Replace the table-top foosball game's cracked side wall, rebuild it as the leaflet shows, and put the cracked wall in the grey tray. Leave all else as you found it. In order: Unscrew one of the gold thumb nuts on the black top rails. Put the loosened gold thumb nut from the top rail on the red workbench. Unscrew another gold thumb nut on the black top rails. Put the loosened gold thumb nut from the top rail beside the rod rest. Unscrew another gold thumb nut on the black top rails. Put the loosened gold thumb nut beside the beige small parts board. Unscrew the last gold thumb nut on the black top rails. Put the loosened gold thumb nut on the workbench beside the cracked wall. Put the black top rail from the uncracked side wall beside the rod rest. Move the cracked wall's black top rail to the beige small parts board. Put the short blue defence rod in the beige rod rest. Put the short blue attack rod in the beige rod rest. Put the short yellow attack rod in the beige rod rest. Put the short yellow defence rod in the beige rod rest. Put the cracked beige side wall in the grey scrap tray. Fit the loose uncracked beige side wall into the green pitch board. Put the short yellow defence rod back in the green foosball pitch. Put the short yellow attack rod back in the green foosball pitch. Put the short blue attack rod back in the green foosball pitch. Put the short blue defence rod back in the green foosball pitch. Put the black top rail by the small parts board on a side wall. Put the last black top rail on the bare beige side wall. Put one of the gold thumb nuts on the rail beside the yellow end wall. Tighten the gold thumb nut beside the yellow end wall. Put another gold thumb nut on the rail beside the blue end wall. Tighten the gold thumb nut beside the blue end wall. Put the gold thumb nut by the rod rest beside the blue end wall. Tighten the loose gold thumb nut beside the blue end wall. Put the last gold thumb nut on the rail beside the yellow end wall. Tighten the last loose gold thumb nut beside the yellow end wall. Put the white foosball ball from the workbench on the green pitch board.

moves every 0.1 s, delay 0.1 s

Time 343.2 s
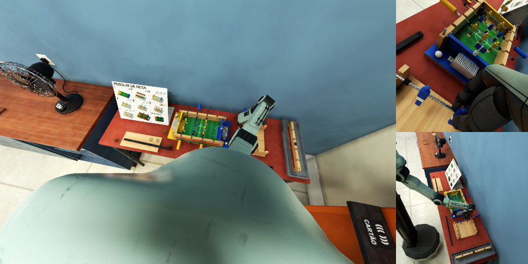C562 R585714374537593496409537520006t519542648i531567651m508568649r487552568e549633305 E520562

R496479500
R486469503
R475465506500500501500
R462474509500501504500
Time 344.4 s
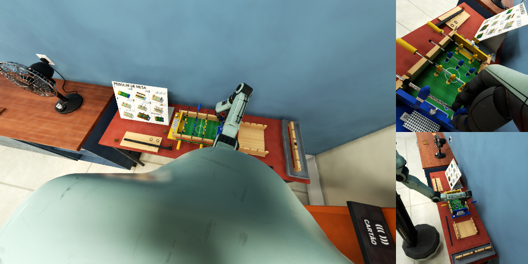C562 R538699385522597494406522524006t519542648i531567651m508568649r487552568e528643305 E520562

R492532502
R501531500
R502524499
R501513499
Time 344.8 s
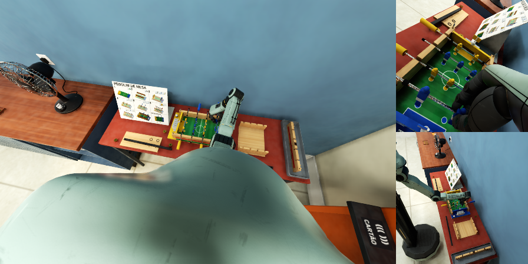C562 R533712385520598494405521525006t519542648i532566651m508568650r487552568e527643305 E520562

hold
hold
hold
hold
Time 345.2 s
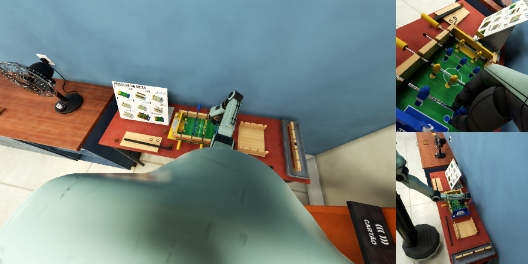C562 R534714385520598494405521525006t519542648i532566651m508568650r487552568e527643305 E520562

R500504499500501500500
R499509499
R499510499500501500500
R499509500
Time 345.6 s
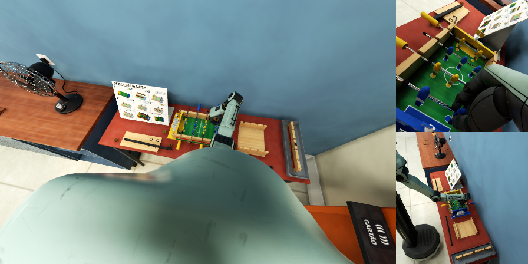C562 R533716385520598494406521526006t519542648i532566651m508568650r487552568e527643305 E520562

R499509500
R500508500t503515496i497491497m500494498
R500505500t501505499i499497499m500498499
R500501500t500499500i500501500m500501500
